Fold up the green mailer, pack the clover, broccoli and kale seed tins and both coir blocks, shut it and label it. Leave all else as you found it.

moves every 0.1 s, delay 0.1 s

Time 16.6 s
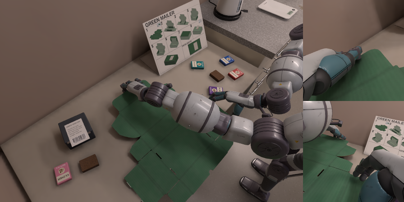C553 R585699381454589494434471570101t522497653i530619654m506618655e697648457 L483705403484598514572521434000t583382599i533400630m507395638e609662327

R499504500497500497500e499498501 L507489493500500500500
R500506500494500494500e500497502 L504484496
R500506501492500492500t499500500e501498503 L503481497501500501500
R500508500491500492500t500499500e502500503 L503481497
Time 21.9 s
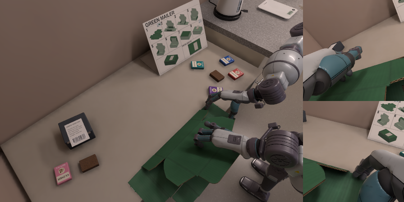C553 R585701380470593477432495573097t524501654i530618655m508620654e697647459 L561683328482598507590519460000t583382599i533399629m507396637e688669255

L482526519498500496500
L489525511
L496525504m500500501
L501523500m500499502
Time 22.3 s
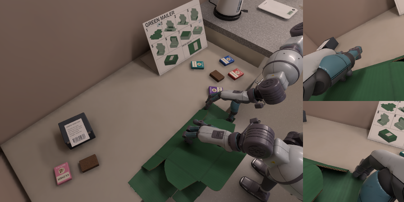C553 R585701380470593477432495573097t524501654i530618655m508620654e697647459 L555692334486599505590515460000t583382599i533399629m507396636e678673262

L501516499m500498503
hold
Lm500498503
hold
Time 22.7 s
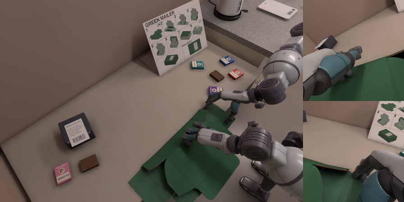C553 R585701380470593477432496573097t524502654i530618655m508621654e697647459 L555696334486599505590515460000t583382599i533399629m507396636e681673263

Lm500497503
hold
hold
Lm501496503
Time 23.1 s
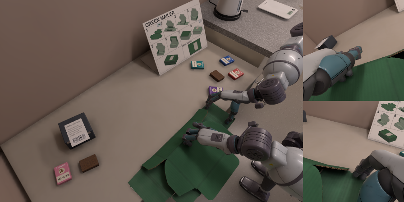C553 R585701380470593477432496573097t524502654i530618655m508621654e697647459 L555696334486599505590515460000t583382599i533399629m506396637e681673263

hold
L500501499m501495503
L502490496
L503477491
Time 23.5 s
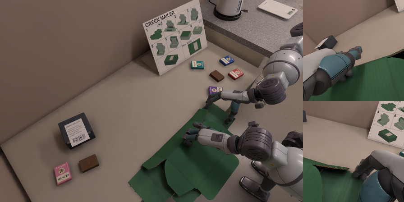C553 R585701380470593477432496573097t524502654i530618655m508621654e697647459 L556696334486599505591515460000t583382599i533399629m507395638e681673263

L503470481501500501500
L502470471502500502500m499500499
L502472464502500503500m499501499
L501472461502500504500m499502498
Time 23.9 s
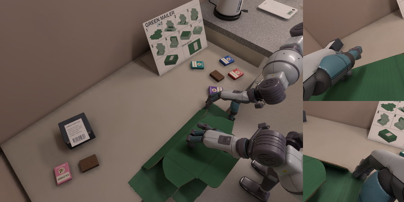C553 R585701380470593477432495573097t524501654i530618655m508620654e697647459 L557684325484598507590518460000t583382599i533399629m507391639e682670256

L500473460502500504500e516484476
L499472462502500505500m500502499
L496469466503499507500m500502499
L492466471504499509500
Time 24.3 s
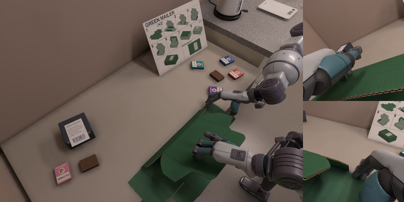C553 R585701380470593477432495573097t524501654i530618655m508620654e697647459 L557671309476597510588526461000t583382599i533399629m507393638e687663246

L489463477504500510500
L486461481504500511500
L485461482505500512500
L486463484505500512500
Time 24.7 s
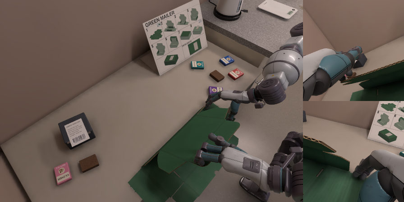C553 R585701380470593477432495573097t524501654i530618655m508620654e697647459 L552654300462591516583541463000t583382599i533399629m507395637e690658240

L490477490503499508500
L495492496
Le500503504
L499501500500500500500
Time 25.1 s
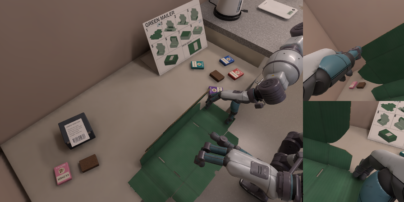C553 R585701380470593477432495573097t524501654i530618655m508620654e697647459 L548646297454587520579550465000t583382599i533399629m507395637e690657239

hold
hold
hold
hold
L499503500
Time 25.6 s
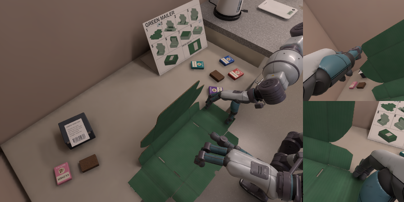C553 R585701380470593477432495573097t524501654i530618655m508620654e697647459 L548646297454586520579550465000t583382599i533399629m507395637e691657239

L499504501
hold
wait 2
Lt507506503i500496503m500499501
Lt522539520i499481508m500489502
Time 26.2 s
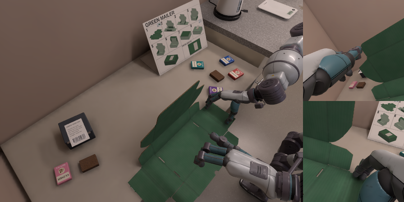C553 R585701380470593477432495573097t524501654i530618655m508620654e697647459 L548647297454586520579550465000t583382599i533399629m507395637e691658240

Lt513583539i498464507m500472502
Lt474618541i497455500m499455496
Lt425621516i498462493m499465495
Lt427582497m500479494
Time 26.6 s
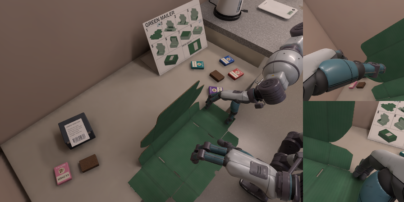C553 R585701380470593477432495573097t524501654i530618655m508620654e697647459 L548647297454586520579550465073t597459637i531363638m506366640e691658240

Lt453543484i499490496m500488495
Lt483516488
Lt495505495
Lt498502496m500498499
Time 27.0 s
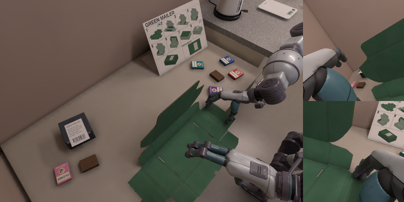C553 R585701380470593477432495573097t524501654i530618655m508620654e697647459 L548647297454586520579550465119t524543634i530340630m506342632e691658240

R501509499t497501500i500495500m498495501 Lt499494501i500502501m500500501
R501500499499499499500t497511500i500489500m498492501 L505507501500502499500t499492507i500505504m500504504
R501486499t498524500i500482500m498487501e497494505 L513515502499505499500t499488510i500508508m500508507
R498479497501495498500t500533498i500479500m499484500 L518520503499506499500t500488509i500510509m500510509
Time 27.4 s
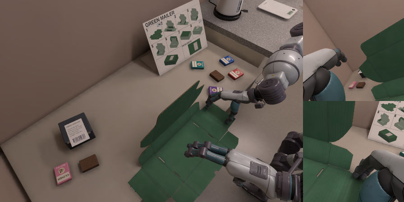C553 R586701380470593477431496573092t523503654i530613655m507619654e697647459 L549648297455587520579550464119t522540634i529342632m506341633e692657239

R495481495502490498500t499490499i500508499m500501500 L520521504499507498500t500489507i500511510m500511510
R493491493503485497500 L521522504499507498500i500511509m500511509
R492495493504483496500t499476500e486478509 L520522504499507498500i500511508m500511508e519487491
R491496492504482496500i500505500e483476509 L520522504500507498500i500512507m500511507
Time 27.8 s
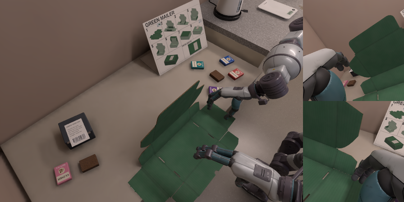C553 R584694378476594477422496563080t521511654i530609655m506612655e693641462 L557656299458588523576548456119t521526644i529354644m506354645e700652235

R491496492504482496500e483477507 L519522504500507498500t500499501i500512507m500511507
R491498492504482496500e484478505 L520523503499507498500t500498502i500511506m500511505
R491495492504483496500e483476504 L520521504499507498500t500495503i500511504m500511503
R492496492504483496500e483476503 L518520505500506499500t500492504i500511502m500511501
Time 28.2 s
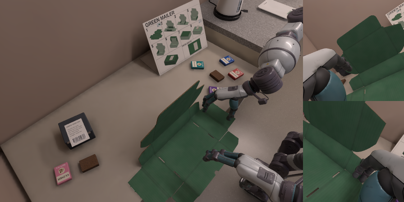C553 R580692375487597478409497541092t521501654i530615655m506614655e686631465 L566665301463589526572545448119t521524647i529368653m506368654e707646231

R492498491504482496500e483477502 L516519506501506500500t500490505m500511500
R490497491503482496500e482476500 L513517507502506501500t500489504i501504500m500505500
R489498491504482497500e481476497 L512516507503505502500t500489503i501504500m500504500
R487499490504482498500e480478494 L510514509504505503500t500490501
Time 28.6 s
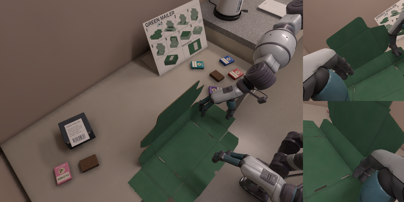C553 R577691372498598483401501516092t521501654i530615655m506614655e678621466 L573673304465589530567546442113t521513652i529379655m506381654e712641228

R485500489504482498500e479479491 L508513510506505505500t500493500i500502500e508502505
R482503489504483499500e479481488 L504511511507504507500t500495500e509510512
R479504488504483500500e481489484 L504510512507503507500t500496501i500503500m500502500
R478505488504482500500e485500480 L504510512507503506500t500499500i500501500m500501500e510518521
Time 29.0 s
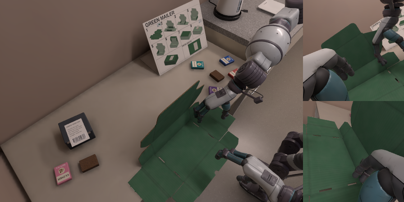C553 R571691367504599490401503490092t521501654i530615655m506614655e669612462 L576678308460583539560555442099t522502653i530383655m506382654e716642230

R478506487504482500500e488508478 L504511512507504506500e509518522
R477505487504482501500e489510476 L503511511507504507500i500499500e508522527
R477506487503482501500e489511475 L503513510506503506500i500499500
R479506488503484501500e491512475 L503515509506503505500
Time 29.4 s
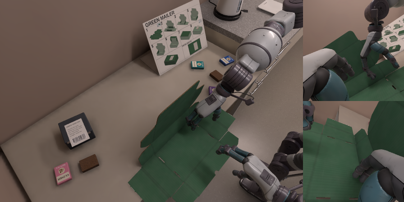C553 R562693362506600497407505464092t521501654i530615655m506614655e663613453 L577681313455575549551567445097t522501653i530384655m506383654e720650240

R483508490503487501500e494515475 L502518508505503504500e504519526
R489511493502491502500e500520479 L502521506503502503500e499510513
R495515497501496501500e507525485 L501524504502501502500e498506508
R499519499e510528488 L501527502
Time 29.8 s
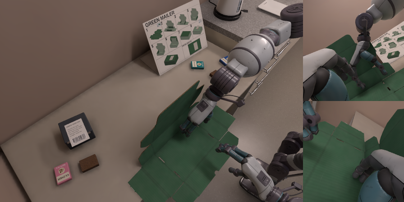C553 R554696359505600502416506447092t521501654i530615655m506614655e660619442 L578688317452568556544574449098t522501653i530383655m506383654e722658251

R500518500e508522490 L501528501
R500512500 L500521500
R501510501
Rm500502501
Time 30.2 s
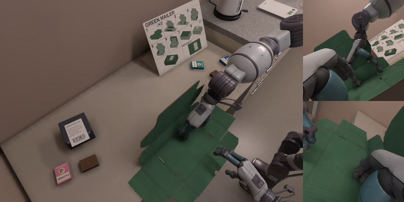C553 R554701358504600502416504446091t521501654i530614655m506613654e663627439 L578699317451566557543575450098t522501653i530383655m506383654e721662256

L499501500
Rm500503501
L492500504
Rm500504501 L482500508
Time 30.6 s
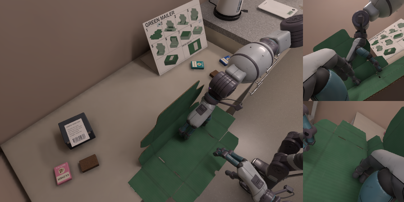C553 R554701358502600501416502446091t521501654i530614655m506612654e664628439 L578699317451567556544575449098t522501653i530383655m506383654e721662256

Ri500501499m500504501 L476500513500501500500
L476501515
Rm500505502 L480494510498498499500e480496483
L484484501497495497500e485483467
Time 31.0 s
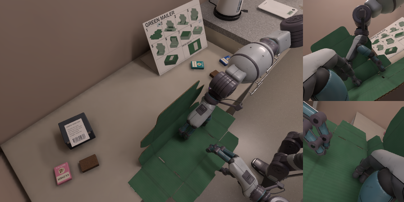C553 R554701358502600501416502446091t521501654i530614654m506612654e664628439 L570699322452567557543575449098t522501653i530383655m506383654e713665256

Rm500506502 L486479496496493496500e485476460
Ri500500501m500506502 L484480496496492496500t499497501e481474460
Rm500505502 L484483496495492496500t498496501e475467454
L484483496495493496500t498495501e464458448
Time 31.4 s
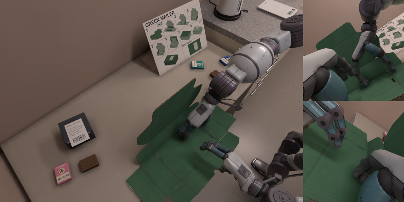C553 R554701358501600501416502446093t521501654i529616654m505615654e664628439 L564693322451572549552569450101t523505653i530383655m506383654e705656241

Ri501496501 L489487498497495498500t498493501e472467462
Lt497493501e487485484
Ri501494501m501502501 Lt497492501
Lt497492501
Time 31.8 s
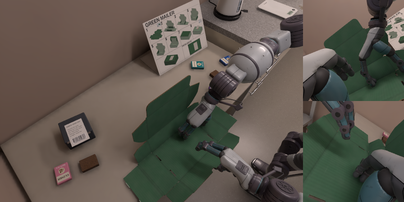C553 R553701358501600501415501447095t521501654i529617654m505616655e664628440 L560688321451576542558565451101t522504653i530383655m506383654e695643226

Ri502493501
Rm502501501 L498500500t498492501
Ri502492501 L496498504499501499500e501509508
Rt500501499 L493496505497500497500e506521520
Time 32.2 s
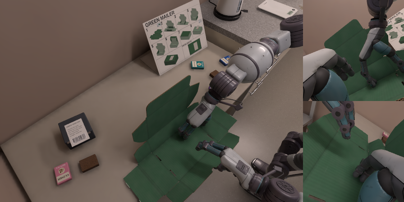C553 R553701358501600501415501447095t521501654i529617654m505616655e664628440 L560688321450576542558565451099t521502653i530383655m506383654e696644226

Ri501492500 L489497502496498494500t498493501e506527527
Rt500500499i501493500m501500501 L488498500495497493500e504527528
Rt500499500 L488498500495496494500t499493500
Ri500495500 L486499501493496492500
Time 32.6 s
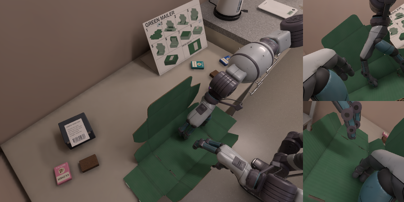C553 R553701358501600501415501447092t521502653i531613654m506616655e664628439 L558686322454581537563559449097t521501653i530383655m506383654e697653235

Rm502499501 L481498504491495488500
L474497506490494485500t499496501
Ri499497501m502498501 L469497506490492485500
Ri499498501m502497500 L465498511491492487500
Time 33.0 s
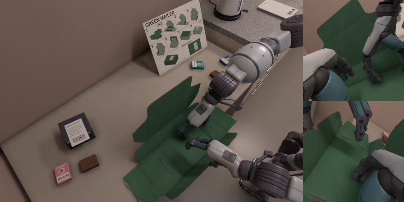C553 R553701358501600501415501447092t521501653i531611654m505617655e664628439 L551686323465590525574543449096t521500653i530383655m506383654e691665250

Ri499500501 L464500518493494490500
Rm502496500 L467505523496496495500
Ri501500500m502495501 L472511525500499500500
L482512519501500502500t500491501
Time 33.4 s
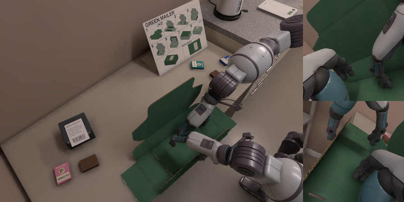C553 R553701358501600501415502447092t521501653i529612655m506616654e664628439 L538686328476596514584528453100t521503653i530383655m506383654e671672261

Ri501500500m501495501 L491508510
L497504503
Ri501501500m501495501 Lt501491501
Rm501494501
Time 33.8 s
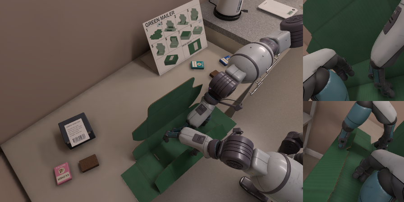C553 R553701358501600501415502447092t521501653i529612655m506616654e664628439 L533689333474596514583529453098t520502653i530383655m506383654e667673265

Ri502502500
Rm500494501 Lt502492501
Ri501502500m500493501 L496503500499502497500
L492503499495506492500
Ri500501500 L490502497493508489500
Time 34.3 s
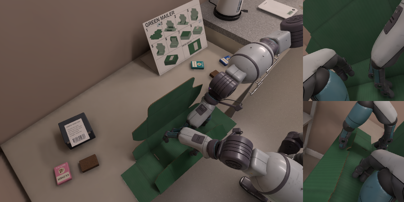C553 R553701358501600501415502447093t521501653i531614655m505616654e663628439 L533689333477596513583526451096t521500653i530383655m506383654e666673264

Ri499500500m501492502 L491503495492507487500t501494500
L497504492492505486500t500496500
L504505489491503485500t500498500
L508507485491502485500t499500500
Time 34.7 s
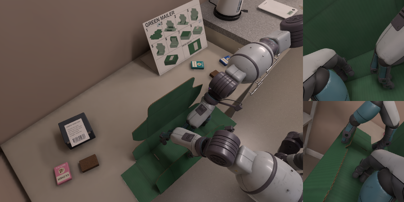C553 R553701358501600501416502446093t521501653i530614655m505615655e663627439 L531689330495600502581505442092t523496654i530383655m506383654e650666258

L509509482491502486500t499501500
Rm502492501 L509512480491502487500t499501500
L509513478492503488500t499502500
L507510482494503491500
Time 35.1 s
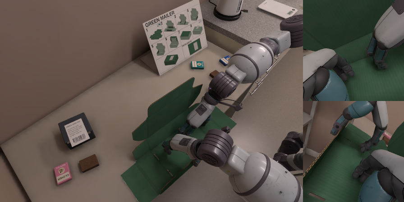C553 R553701358501600501416502446093t521501653i530614655m506615655e664628439 L536693322513598489579483441094t522497654i530383655m506383654e641660253

Lt500502500
L501502498t500502500
Rm501493501 L500501500
Rm501492500
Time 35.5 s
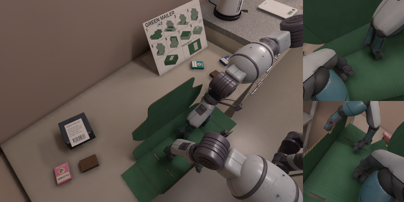C553 R553701358501600501416502446093t521501653i530614655m506615655e664628439 L538694318519597485577476440097t521500653i530383655m506383654e639657250

hold
L499502500
L499506501498500498500
Rm501493501 L498511502497500496500
L497514502497500496500
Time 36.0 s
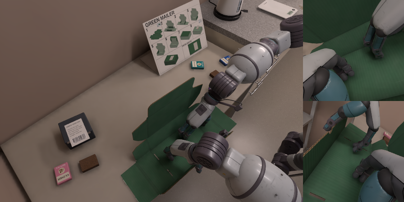C553 R553701358501600501416502446092t521501653i530615655m506614654e663628439 L538696318520596483576474441098t521502653i530383655m506383654e639657251

L497514502498500496500
L499513500498500497500t500499500
L501513499i500496500m500498500
Li500495499
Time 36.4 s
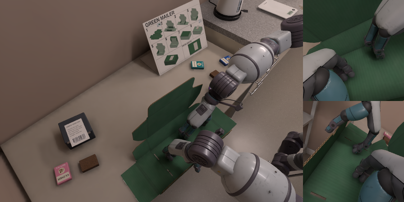C553 R554701358502600501416502446093t521501653i530614655m506614654e663627439 L537697319522596483576472441096t521502653i530387655m506385654e636656252

L501513499i500494499m499497500
L501514499t500499500i500493499
L501519499t500498500i500492499m499496500
L501524499i500491499e499504506
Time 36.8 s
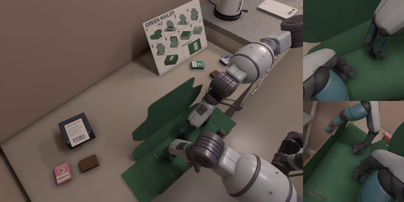C553 R554701358501600501416502446092t521501653i530614655m506614654e664628439 L537697319521596484576473440095t521502653i530387655m506385654e636657252

L501524499m500495501
Li500488499m500494501
Rm501494502 Li500487499
Li501486499m500493501
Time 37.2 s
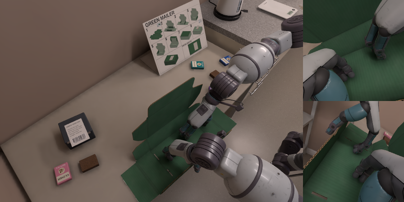C553 R554701358502600501416502446092t521501653i530614655m506613654e663628439 L536698319519597485576476440093t521501653i529389655m505386654e638658253

Li501485498m500492501
R499506502t500504500i500499500m500495500 Li501483498m500492501
R499495502t500507501i500495500m500493500 Li501483498m500491501
R500484502501502496500t500510501i500492500m500490500 Li501482498
